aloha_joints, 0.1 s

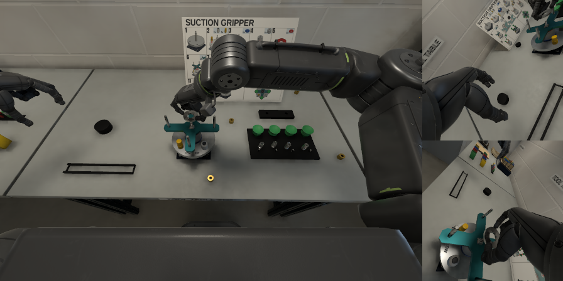R joints 92 27 -85 117 77 -61 29, 415 62 159, 1 0 -100, 42 91 0, 23, tips 13 15 91, 14 63 92, 5 38 52, -8 36 47, -18 35 43. L joints 125 103 -99 121 100 -79 -4, 381 400 222, 0 0 -100, -91 42 0, 64, tips 12 -1 105, 20 -78 105, 5 -78 105, -9 -34 56, -18 -33 50. Torso joints 687. Base. Head 0 57. Camera 123 2 493, 54 0 -84, 0 -100 0
[2.189, 1.790, -1.732, 2.112, 1.741, -1.372, -0.069, 0.79, 0.012, -0.001, 0.105, 0.020, -0.078, 0.105, 0.005, -0.078, 0.105, -0.009, -0.034, 0.056, -0.018, -0.033, 0.050, 1.613, 0.469, -1.484, 2.047, 1.344, -1.071, 0.512, 0.28, 0.013, 0.015, 0.091, 0.014, 0.063, 0.092, 0.005, 0.038, 0.052, -0.008, 0.036, 0.047, -0.018, 0.035, 0.043, 0.687, 0.000, 0.000, 0.000, 0.001, 0.999]

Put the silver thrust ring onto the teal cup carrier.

[2.189, 1.790, -1.732, 2.112, 1.741, -1.372, -0.069, 0.80, 0.012, -0.001, 0.105, 0.019, -0.078, 0.105, 0.005, -0.078, 0.105, -0.009, -0.034, 0.056, -0.018, -0.033, 0.050, 1.589, 0.465, -1.503, 2.051, 1.303, -1.056, 0.525, 0.09, 0.013, 0.023, 0.089, 0.015, 0.055, 0.089, 0.005, 0.038, 0.052, -0.008, 0.036, 0.047, -0.018, 0.035, 0.043, 0.687, 0.000, 0.000, 0.000, 0.001, 0.999]
